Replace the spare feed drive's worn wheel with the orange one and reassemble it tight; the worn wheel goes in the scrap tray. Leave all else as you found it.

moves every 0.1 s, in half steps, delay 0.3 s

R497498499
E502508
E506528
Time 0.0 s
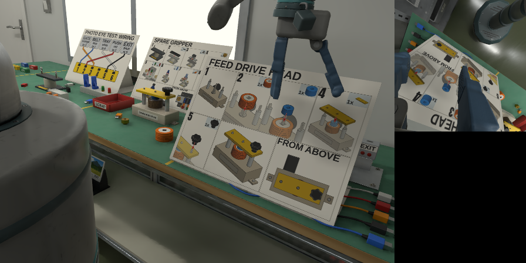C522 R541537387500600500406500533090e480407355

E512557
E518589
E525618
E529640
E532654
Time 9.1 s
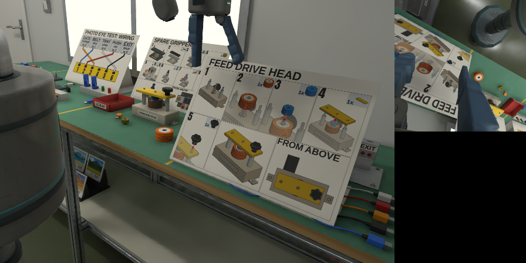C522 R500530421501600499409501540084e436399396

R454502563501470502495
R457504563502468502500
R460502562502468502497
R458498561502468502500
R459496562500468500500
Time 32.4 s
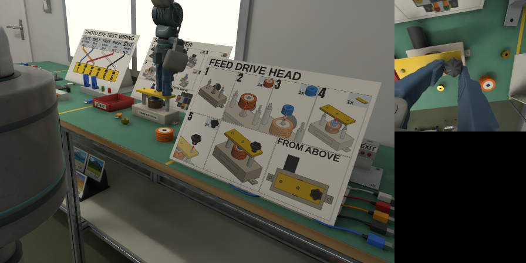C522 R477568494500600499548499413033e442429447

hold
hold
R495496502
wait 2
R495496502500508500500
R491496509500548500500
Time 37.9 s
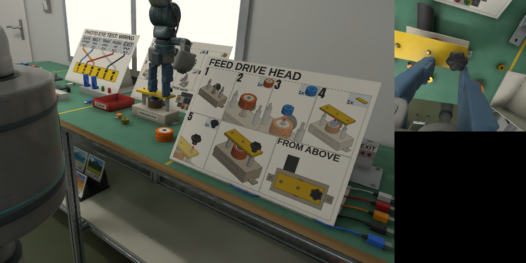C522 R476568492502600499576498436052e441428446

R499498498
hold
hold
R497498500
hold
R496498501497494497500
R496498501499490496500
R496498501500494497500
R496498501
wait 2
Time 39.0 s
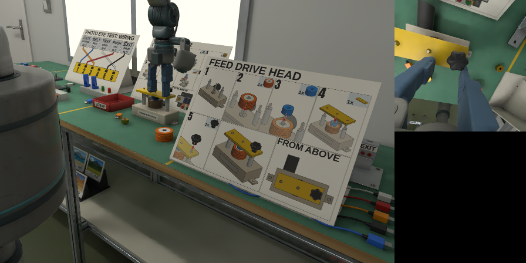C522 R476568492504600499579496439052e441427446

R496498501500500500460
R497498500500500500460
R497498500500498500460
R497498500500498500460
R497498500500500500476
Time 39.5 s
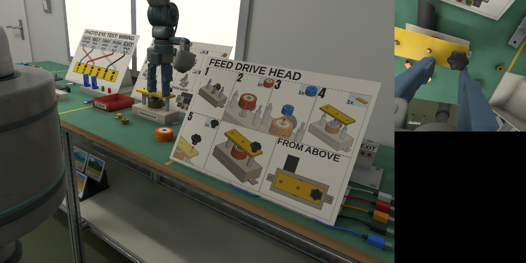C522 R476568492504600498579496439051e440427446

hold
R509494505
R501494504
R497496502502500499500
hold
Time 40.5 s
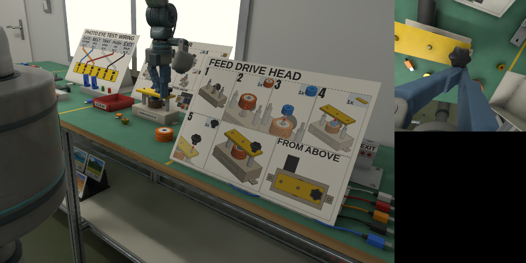C522 R474569491504600498579496439000e440427446

R499498498500500500540
R499498498500500500540
R498500501500500500540
hold
hold
hold
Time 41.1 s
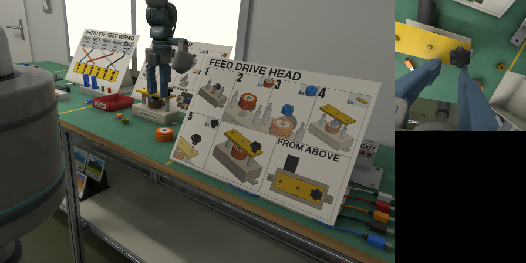C522 R474569491504600498579496439047e440427446

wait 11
R498498497
R498500497
R499500498
R500500500
hold
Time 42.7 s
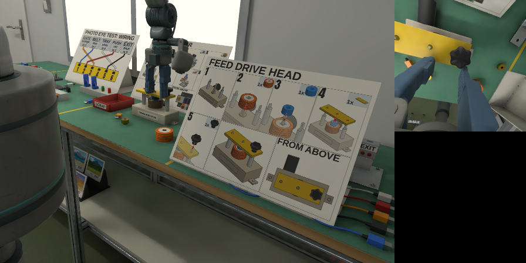C522 R474569491504600498579496439053e440427446

hold
R499500498500500500460
R499500498500500500460
R499500498500500500460
R499498498500500500460
R499498498500500500471
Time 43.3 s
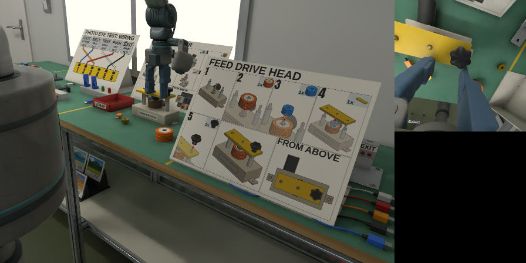C522 R474569491504600498579496439053e440427446

hold
hold
hold
hold
hold
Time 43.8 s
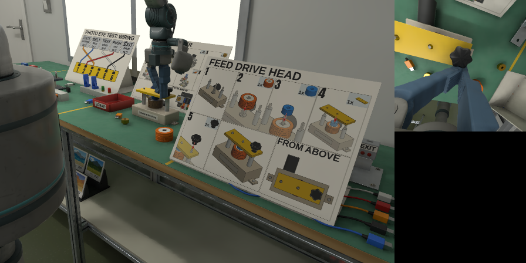C522 R474569491504600498580496440000e440427446

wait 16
R498490494501506502500
R497482492504514505514
R498472491505522506512
R502464493504528505526
R507464499501532501500
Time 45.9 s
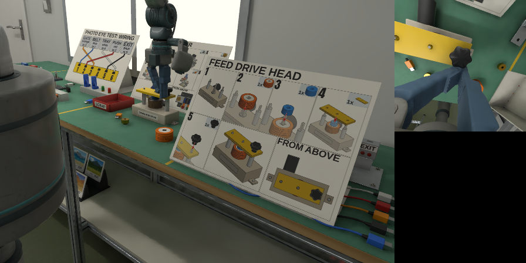C522 R474569491503600498578496438000e440427446

R510470507500534500530
R515484513500534500500
R521494516500534500522
R520498513500528500500
R514496508500520500500
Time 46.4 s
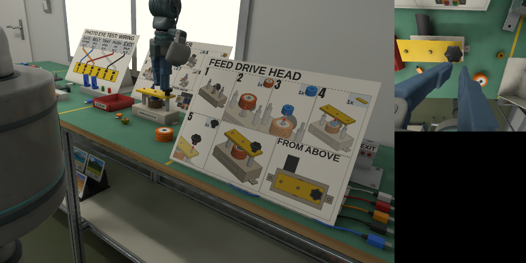C522 R475561490500600500560500420028e440422442

R507496504
hold
R499498497500500500500
hold
hold
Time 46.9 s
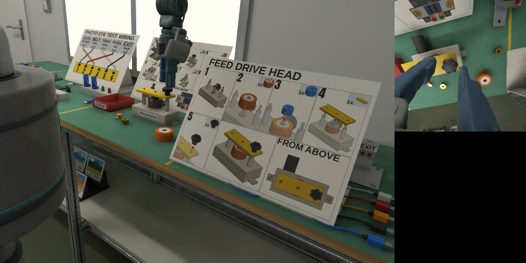C522 R480560494500600500541500409050e442424443

hold
R496498498500510500500
R495498498500522500500
R493496497500534500500
R489496496500546500500
R486498498500558500500
R484500501500568500500
R484500501502572500500
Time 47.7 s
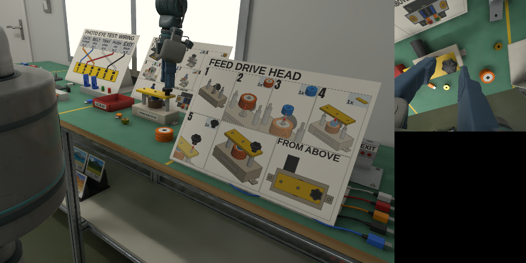C522 R479560493500600500526500404050e441424443

R484498501502574500500
R484496503500574500500
R485498506500572500500
R488498507500572500500
R489498508501572502500
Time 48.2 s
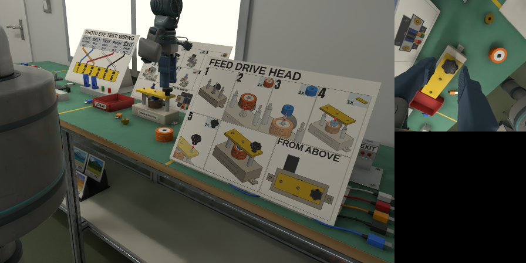C522 R475561494500600501465501406050e439423443

R491498511501572501500
R491498511500574500500
R493496512500574500500
R495496513500572500500
R497498514502572500500
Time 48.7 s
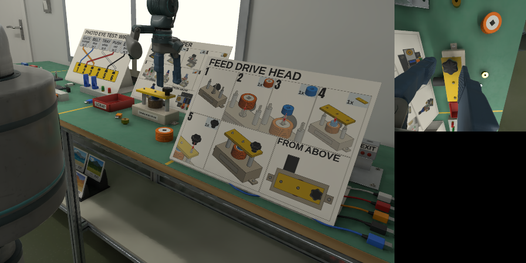C522 R472561496500600500414500450050e438424444

R500498514502574500500
R502498514500574500500
R504498513500572500500
R506498513500572500500
R508498512502572499500
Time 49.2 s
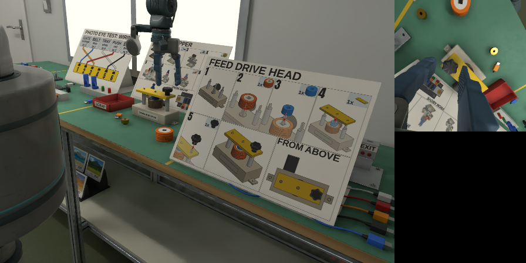C522 R471561500500600500401500517050e437425446

R508498509503572501500
R511498506501574502500
R513498506500574500500
R514498504500572500500
R514496504501572498500
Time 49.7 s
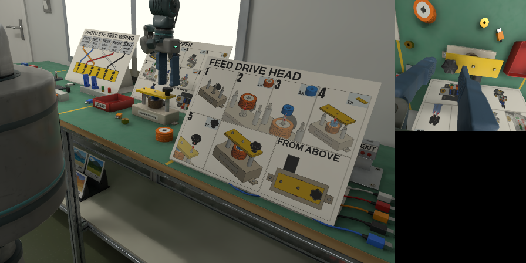C522 R473561504500600500434500575050e438427448

R515496500501572498500
R513498496500572500500
R514496494502574500500
R515496492502574500500
R514496490500572500500
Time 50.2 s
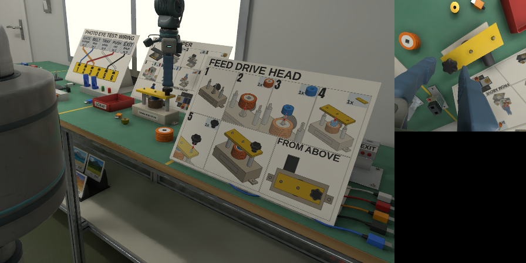C522 R477561506500600500497500600050e440429449

R511498491500572500500
R508498490500572500500
R507498487500574500500
R508498486500574500500
R508498486500572500500
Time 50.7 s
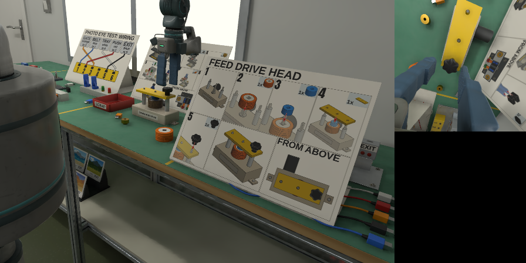C522 R481561504500600500562500579050e442429447

R506498485500570500500
R502498484500562500500
R499496485500552500500
R499496490500540500500
R498496492498526500500
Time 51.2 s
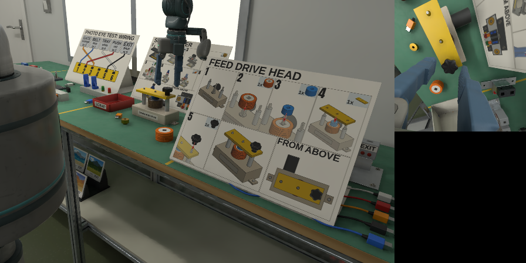C522 R483561501500600501596500528050e443429446

R498496494498514500500
hold
hold
hold
R500500498
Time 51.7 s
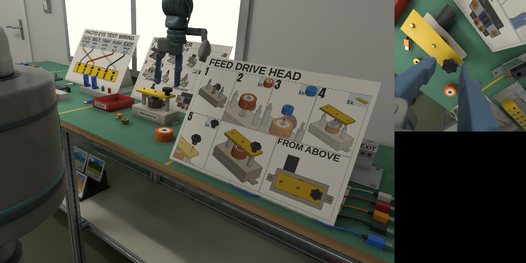C522 R483561498500600500599500489050e443428445

R498504500
R498508500
R498508500
R498508500
R496508498502498498500
R496508498
